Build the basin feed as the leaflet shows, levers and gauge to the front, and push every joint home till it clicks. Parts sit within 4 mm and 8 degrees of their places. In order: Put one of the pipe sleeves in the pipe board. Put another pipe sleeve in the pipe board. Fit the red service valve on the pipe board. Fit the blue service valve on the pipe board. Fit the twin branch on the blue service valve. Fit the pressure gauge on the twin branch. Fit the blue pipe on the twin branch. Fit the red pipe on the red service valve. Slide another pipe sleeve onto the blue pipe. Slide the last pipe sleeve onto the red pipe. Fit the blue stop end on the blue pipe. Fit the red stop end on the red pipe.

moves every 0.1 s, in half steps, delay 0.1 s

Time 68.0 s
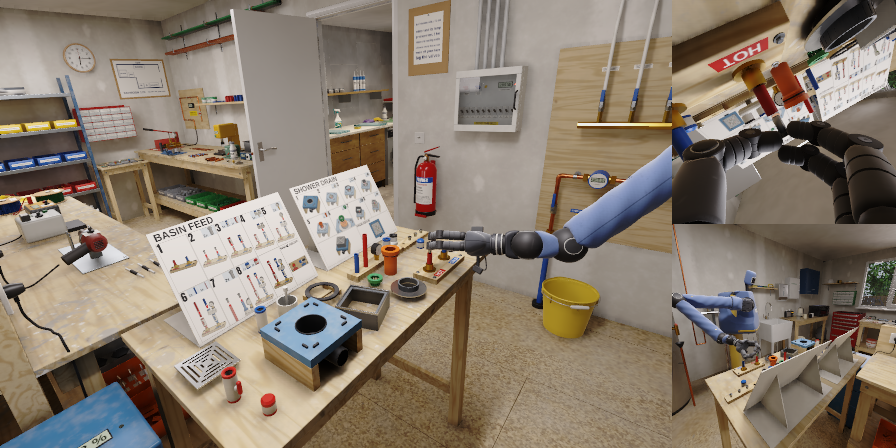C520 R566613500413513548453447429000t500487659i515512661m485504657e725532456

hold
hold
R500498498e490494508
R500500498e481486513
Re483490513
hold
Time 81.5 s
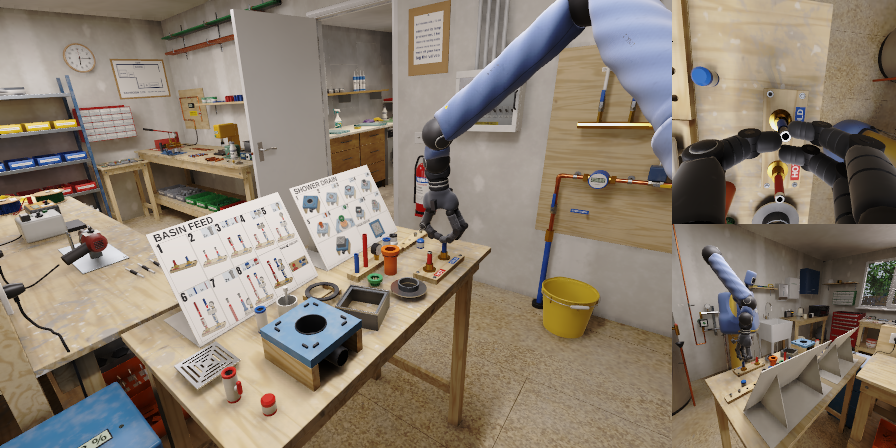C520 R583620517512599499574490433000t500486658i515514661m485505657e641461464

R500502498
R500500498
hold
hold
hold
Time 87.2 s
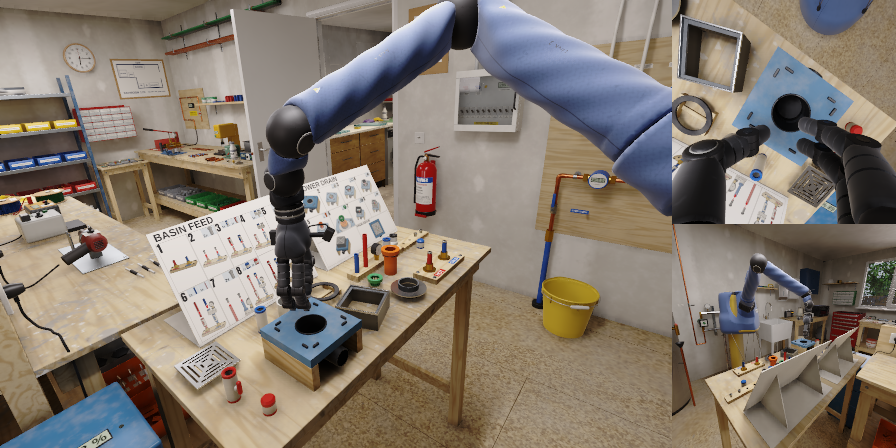C520 R473603416503600501476501403037t500469676i515529678m485529678e564468447

R419508425500520504500
R421512423500518504500
R425516425500516504500
R431518433500512504500e430534457
R442522446500510504500e441550475
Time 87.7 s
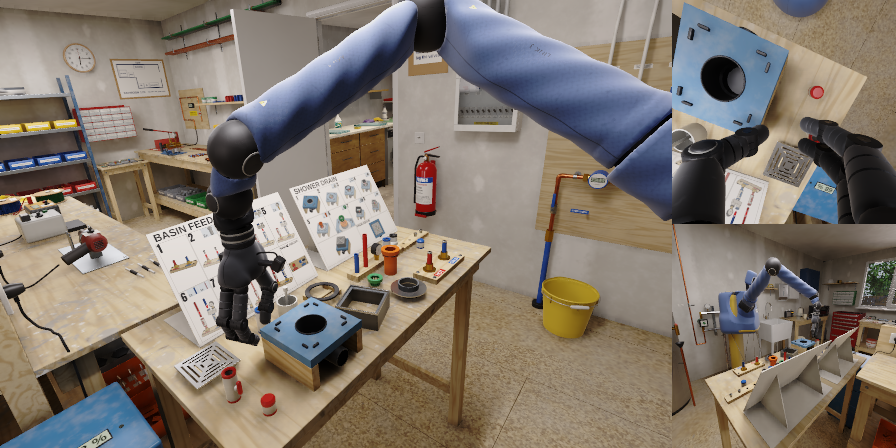C520 R452607396502600501459501409038t500469676i515530678m485530678e543472432

R458528460500508504500e453546484
R475528477
R490522490
R498512496
hold
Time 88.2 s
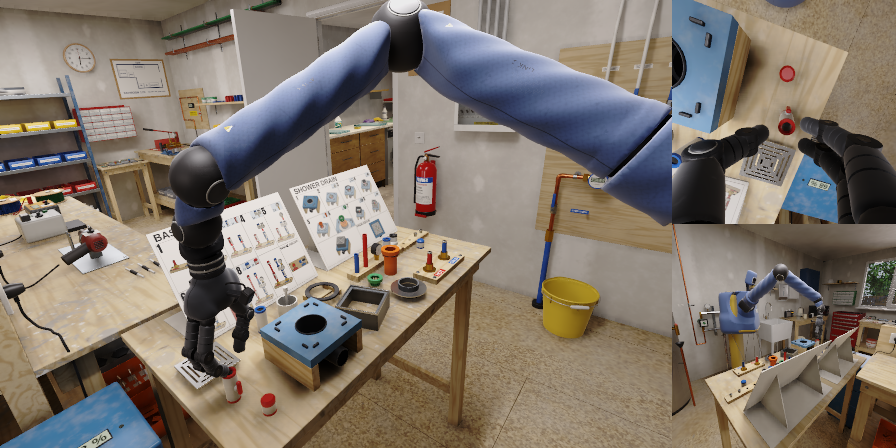C520 R443614388501600501455501411038t500469676i515530678m485530678e535479428

hold
hold
R502508500500502500500
R500520500
R498528500
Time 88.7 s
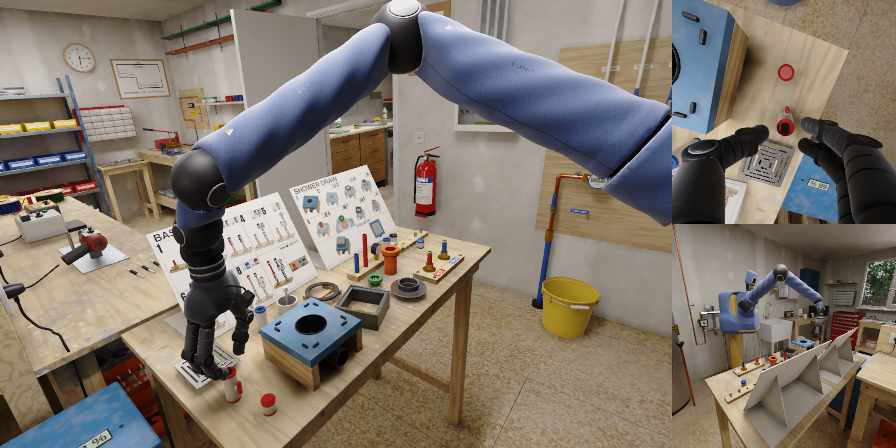C520 R443616388500600500454501411038t500469676i515530678m485530678e534480428

R500528500500500502500
R502524500
R502516500
R502506498
hold
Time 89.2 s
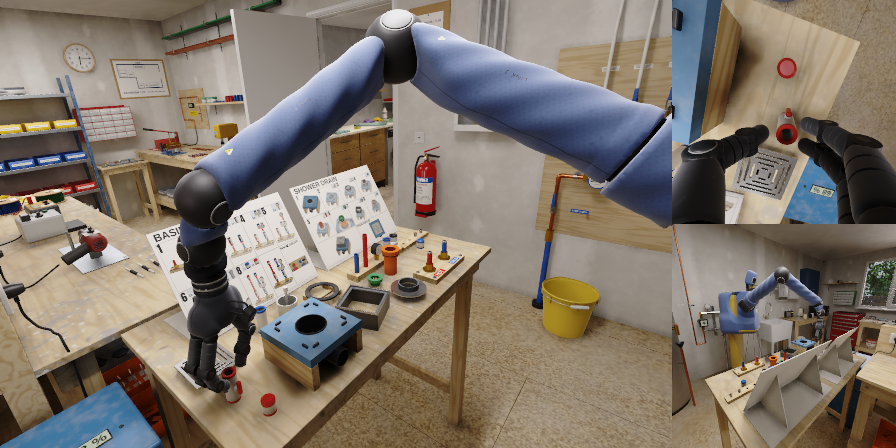C520 R443623389500600500454500411038t500469676i515530678m485530678e533483429

hold
hold
R502498498t500504500i500495500m500496500
R500500498
Ri500495500m500496500
Rt500504500i500495500m500496500
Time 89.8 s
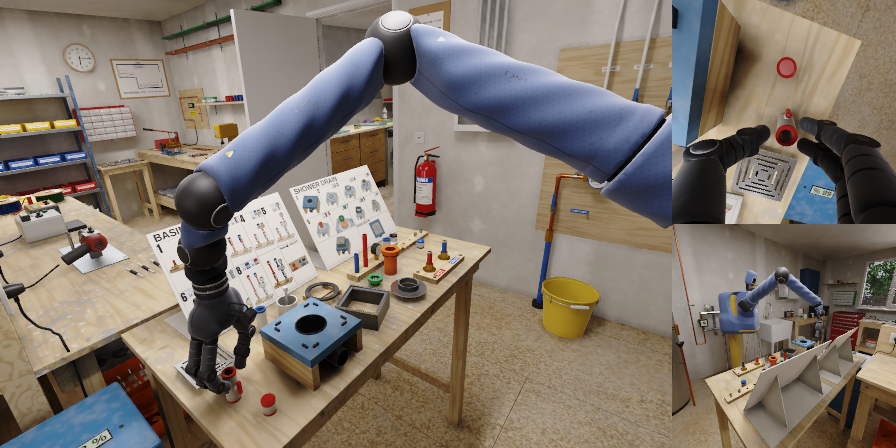C520 R442624389500600500454500411032t500472676i515526678m485527678e532484429

Rt500504500i500495500m500496500
Ri500495500m500496500
Rt500504500i500495500m500496500
Rt500504500i500495500m500496500
Rt500499500i500499500m500496500
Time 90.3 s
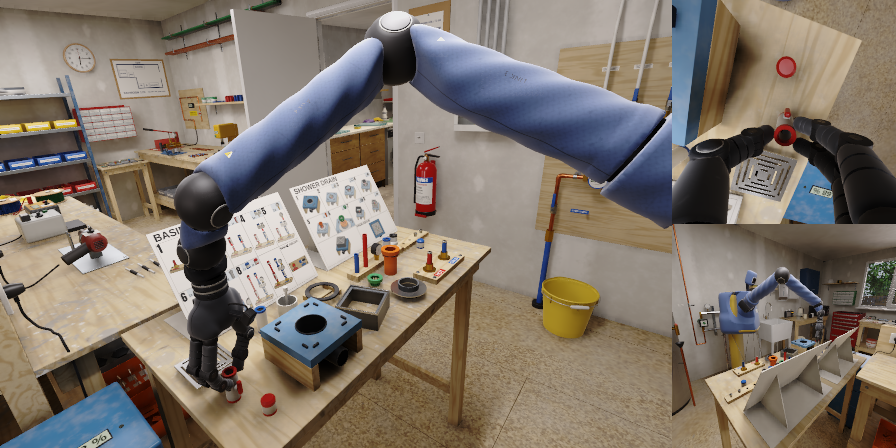C520 R442624389500600500454500411022t500477676i515521678m485522678e532483429

R502494498m500496500
R504480500i500500499m500496500
R504460502m500496500
R508440504m500496500
R514428509500502500500m500496500
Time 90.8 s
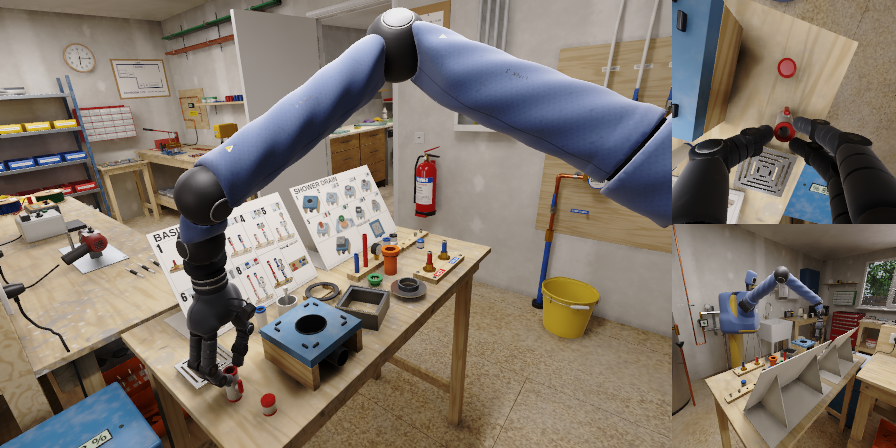C520 R443618389500600500454500411020t500475676i515520678m485516678e535480430

R521426515m500496500
R529432521m500495500
R535440525500502498500m500495500
R541444534m500495500
R550448546500502500500m500500499
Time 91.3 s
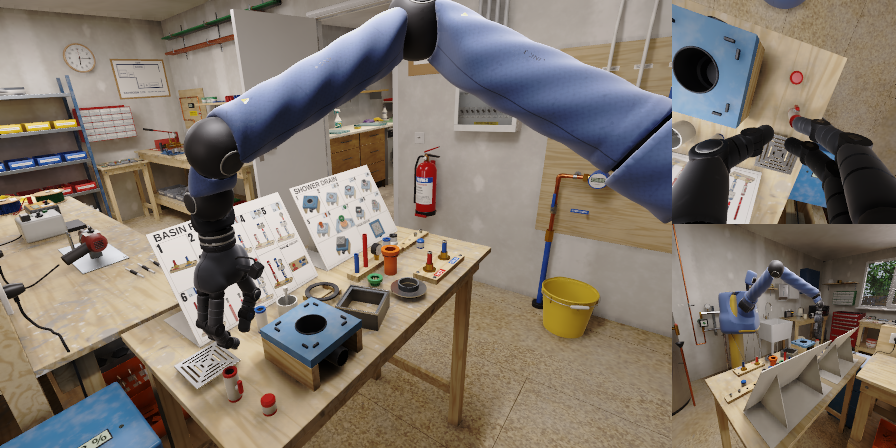C520 R449601395500600500453499412017t500475676i515520678m485510678e547472436

R562450555500502500500t500511496i500491497m500493496
R574456559500504498500t500502500i500497500m500498500
R582462559502504498500t500503501i500496501
R583470564502504498500t500500502i500499501e577512561
R583472570t500502501i500497501
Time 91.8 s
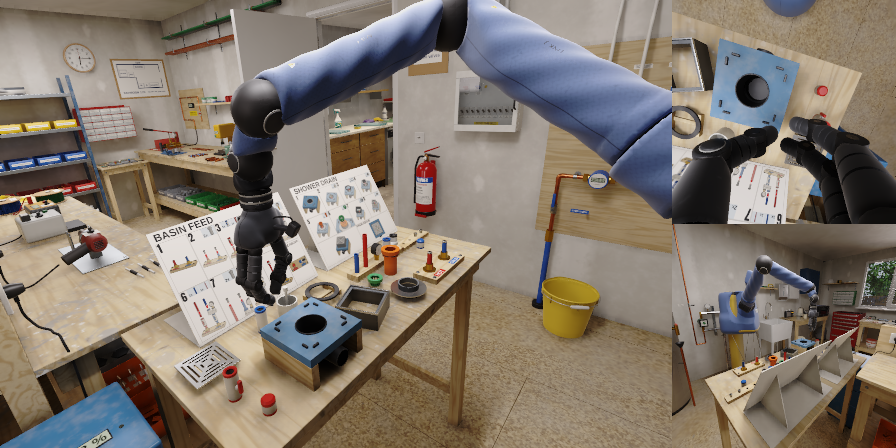C520 R467590411499600500451499413009t500479676i515516678m485507677e569470453

R583478574500504498500t500504500i500495500
R583482574t500504500
R581488569502504496500t500505500i500495500
R579490565t500504500i500495500
R572492559502504498500t500504500i500495500
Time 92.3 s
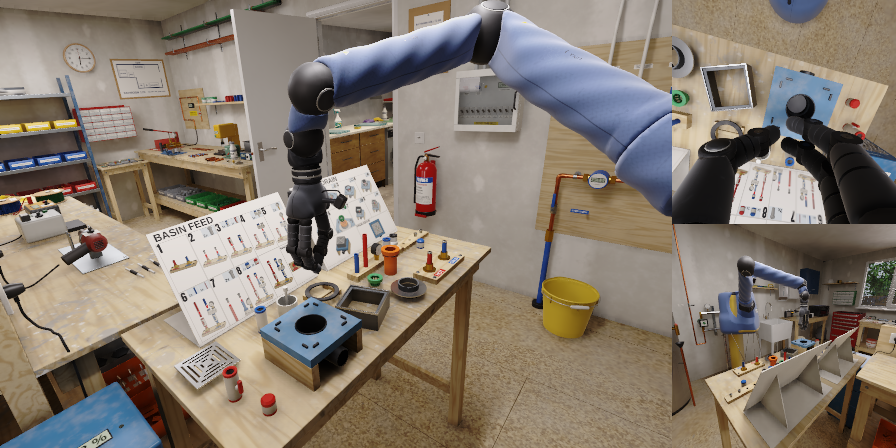C520 R489586430499600499448498415001t500485676i515511678m485507678e593478469

R566494553t500504500
R560496551t500504500e555514522
R560500549504502496500t500503499i500497499m500498499e556478502
R562500549504504498500t500513493i500489494m500489495e561454489
R566500553502504498500t500523487i500481490m500481490e567440479
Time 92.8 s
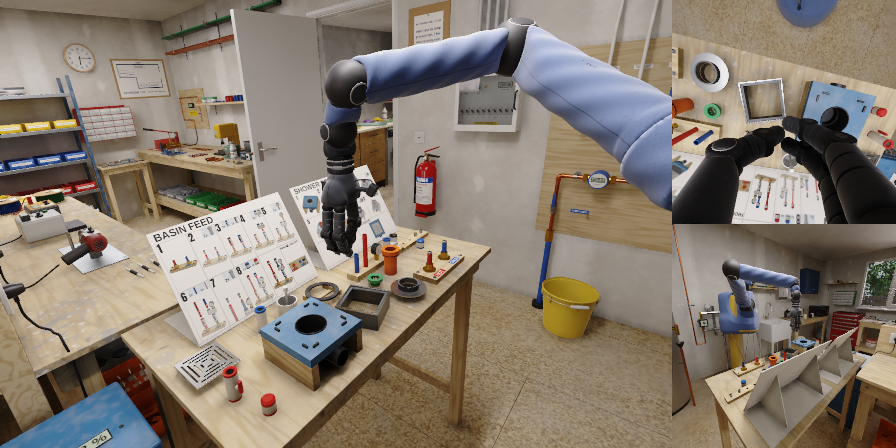C520 R505586445499600500446499416000t500490676i515506678m485506677e612478474

R575502563500504498500t500526485i500479489m500479489e575438473
R583504574500504500500t500524486e583464485
R587506574500504500500e584490498
R585508568502504500500e578498501
R579510565e568498497
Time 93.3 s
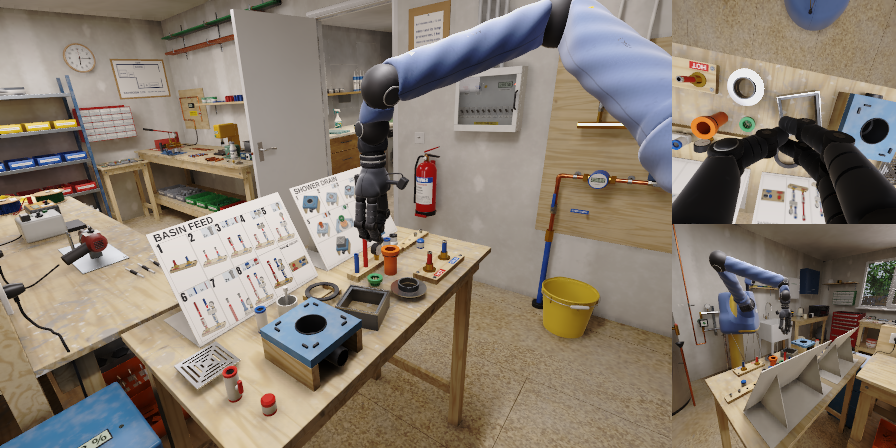C520 R526588463499600499443499418000t500495674i515502676m485502676e635470470

R577508567502504498500e562494495
R579514571e560496493
R581516573e558496490
R585518572500502500500e556498490
R585516570502504500500
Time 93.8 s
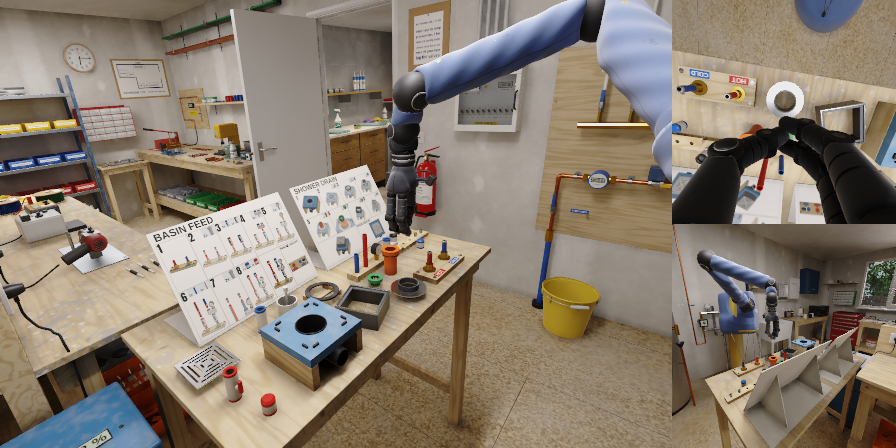C520 R547593482500600499441499419000t500495674i515502676m485502676e653468467

R581518565
R572520559502502498500
R556520548
R539518534
R521518517
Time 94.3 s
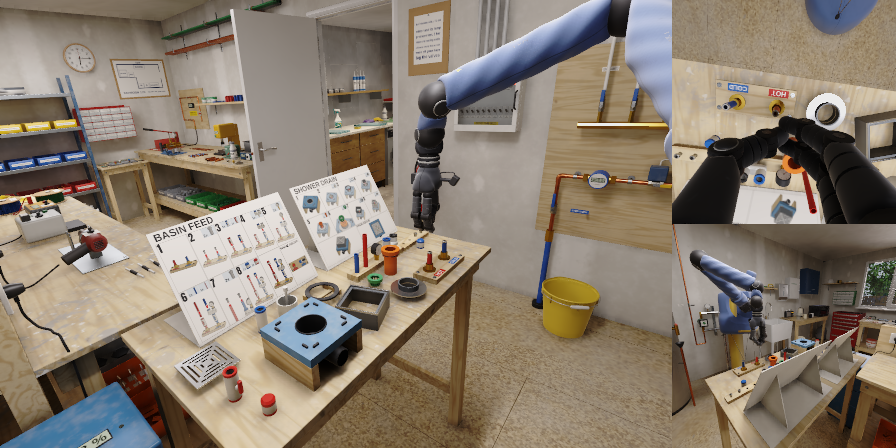C520 R566598498500600499439499421000t500495674i515502676m485502676e663467465

R510514506
R502508500
hold
hold
hold
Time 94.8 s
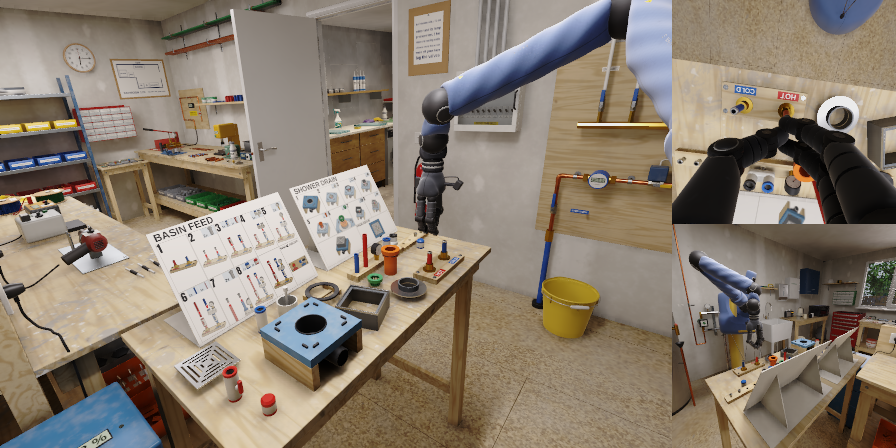C520 R567602500500600500439500421000t500495674i515502676m485502676e663468466

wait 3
R500496498
hold
hold
R496490494
R489484488t500516490i500488493m500488493
R471484473t500497498i500506499m500506499
R454488456t500479502i500522501m500518501
